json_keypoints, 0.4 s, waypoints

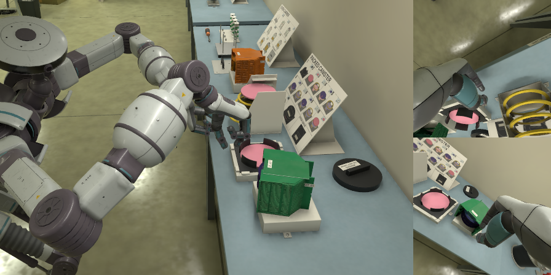R 770 -290 293, 2 -2 -100, 100 7 2, 6, tips 22 39 153, 24 76 155, 9 54 93. L 778 174 67, 95 -2 -30, 30 19 94, 3, tips 21 -41 153, 24 -75 154, 9 -54 93. Base. Camera 625 -1220 933, 7 83 -55, 100 -8 0
{"right": {"points": [768.1, -288.3, 413.0, 757.3, -291.2, 292.8, 783.3, -289.5, 293.3], "thumb": [21.6, 38.8, 153.3], "index": [23.6, 76.1, 154.7], "middle": [8.6, 54.3, 92.9]}, "left": {"points": [663.8, 176.4, 103.2, 781.7, 175.9, 78.0, 774.9, 171.6, 56.8], "thumb": [21.2, -41.3, 152.7], "index": [24.2, -74.6, 154.4], "middle": [8.8, -54.0, 93.0]}, "base": [0.0, 0.0, 0.000]}

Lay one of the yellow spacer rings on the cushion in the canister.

{"right": {"points": [754.1, -288.9, 415.2, 743.5, -289.3, 295.3, 763.5, -289.5, 295.2], "thumb": [22.0, 45.3, 151.4], "index": [24.7, 70.7, 153.2], "middle": [8.7, 54.3, 90.6]}, "left": {"points": [648.6, 264.4, 71.1, 769.0, 264.1, 65.6, 765.8, 259.8, 43.5], "thumb": [21.2, -41.5, 152.8], "middle": [8.8, -54.0, 92.6]}}
